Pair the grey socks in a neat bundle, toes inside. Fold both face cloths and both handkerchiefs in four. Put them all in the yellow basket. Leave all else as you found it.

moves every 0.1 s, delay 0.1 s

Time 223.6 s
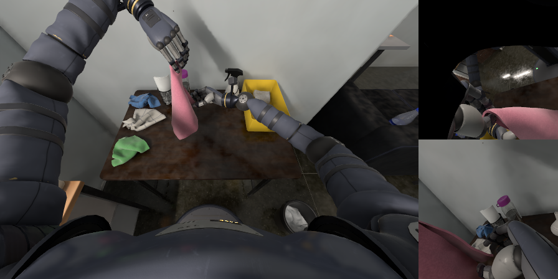C557 R483605369408531475473500596032t515523625i521570625m504570625r488571622l473573610e589593300 L476558356537593505448516584000t517458623i521443625m504445624r487448622l472446609e412545315 E500557

Ri500496500l500496500
Rt500503499i500499500m500499500l500497500
Rt500501500m500499500r500498500l500497500
Rt500504500i500496500m500495500r500495500l500495500
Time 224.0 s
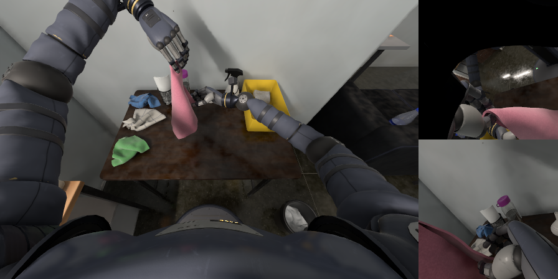C557 R483605369408531475473500596022t515529624i521566625m504566625r488566622l473567610e589593300 L476558356537593505448516584000t517458623i521443625m504445624r487448622l472446609e412545315 E500557

Rr500495500l500495500
Rt500504500i500496500m500495500
Rt500501500i499500500m500499500
Rt500506498i500498499m500499499
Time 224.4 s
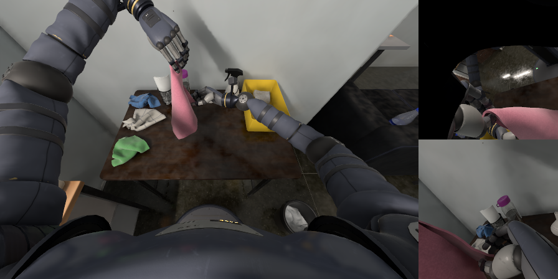C557 R483605369408531475473500596014t516533624i521562625m504560625r488561622l473563610e589593300 L476558356537593505448516584000t517458623i521443625m504445624r487448622l472446609e412545315 E500557

Rt499500500i500499500m500499500
Rt500504499i500498500m500498500
Rt501508497i500496499m500497499r500496500l500496500
Rt501513496i500494498m500496499r500495500l500495500
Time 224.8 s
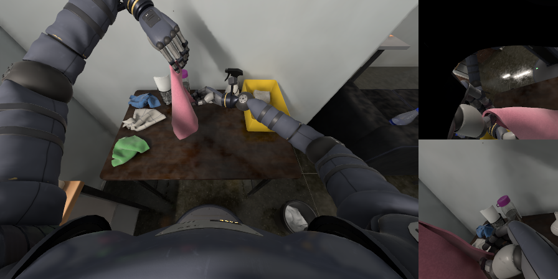C557 R483605369408531475473500596009t515536624i521561625m504559625r488561622l473562610e589593300 L476558356537593505448516584000t517458623i521443625m504445624r487448622l472446609e412545315 E500557

hold
hold
Ri500496499r500499500
Rm500499499r500499500l500499500
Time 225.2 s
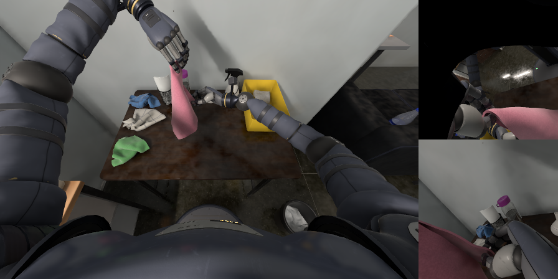C557 R483605369408531475473500596000t516543622i521559624m504556624r488556622l473558610e589593300 L476558356537593505448516584000t517458623i521443625m504445624r487448622l472446609e412545315 E500557

Rt500506498i499495499m500498499
Rr500499500
hold
Ri500494499r500499500l500499500
Rt501507498
Ri500494498m500498500r500499500
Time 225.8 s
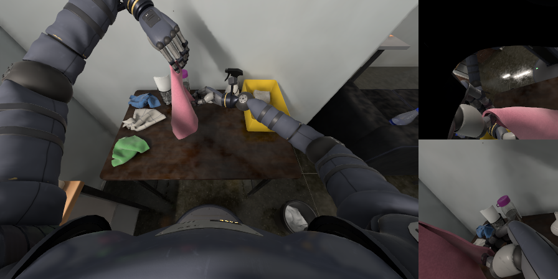C557 R483605369408531475473500596000t515542622i521558625m504556624r488554622l472556610e589593300 L476558356537593505448516584000t517458623i521443625m504445624r487448622l472446609e412545315 E500557

Rr500499500l500499500
Rt501508497i500493497m500497499
Ri500493498r500499500l500499500
R503500500500500499500 L499500500499498500500
R506499500501499498500 L499501499499494500500
R509498500501499497500 L498502499499490501500
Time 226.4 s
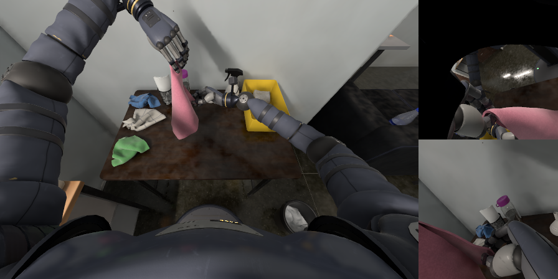C557 R484605369409532475473500596000t516543622i521558625m504555624r488553622l472555610e589592300 L476558356537593506446516583000t517458623i521443625m504445624r487448622l472446609e412546315 E500557

R512497499501499496500 L498503498499487502500e482502490
R514496499501499495500 L498504497499485501500
R515495499502499494500 L497504497499483501500
R516495499502499493500 L497505498499482501500
